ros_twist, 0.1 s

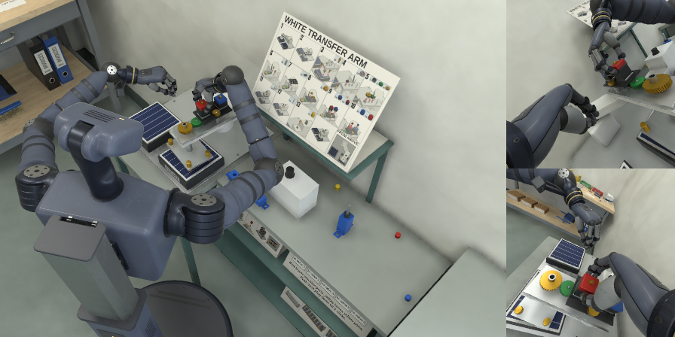R 588 -56 1012, -9 20 -98, 66 74 9, 32, tips 15 22 124, 24 69 125, 7 69 125, -10 43 56, -22 42 50. L 653 82 987, 20 -48 -85, -31 79 -52, 0, tips 11 -40 124, 23 -48 125, 6 -51 125, -10 -41 61, -22 -40 55. Base. Camera -496 -497 2101, 61 15 -78, 22 -98 -2

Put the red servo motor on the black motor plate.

right_twist: {linear: {x: 0.001, y: 0.000, z: 0.010}, angular: {x: 0.00, y: 0.00, z: 0.00}}
right_gripper: {position: 0.036}
right_thumb: {thumb_x: 0.000, thumb_y: -0.017, thumb_z: 0.000}
right_index: {index_x: 0.001, index_y: 0.014, index_z: 0.000}
right_middle: {middle_x: 0.001, middle_y: 0.014, middle_z: 0.001}
right_ring: {ring_x: 0.000, ring_y: 0.000, ring_z: 0.000}
right_little: {little_x: 0.000, little_y: 0.000, little_z: 0.000}
left_twist: {linear: {x: 0.000, y: 0.000, z: 0.000}, angular: {x: 0.00, y: 0.00, z: 0.00}}
left_gripper: {position: 0.000}
left_thumb: {thumb_x: 0.000, thumb_y: 0.000, thumb_z: 0.000}
left_index: {index_x: 0.000, index_y: 0.000, index_z: 0.000}
left_middle: {middle_x: 0.000, middle_y: 0.000, middle_z: 0.000}
left_ring: {ring_x: 0.000, ring_y: 0.000, ring_z: 0.000}
left_little: {little_x: 0.000, little_y: 0.000, little_z: 0.000}
cmd_vel: {linear: {x: 0.000, y: 0.000}, angular: {z: 0.00}}
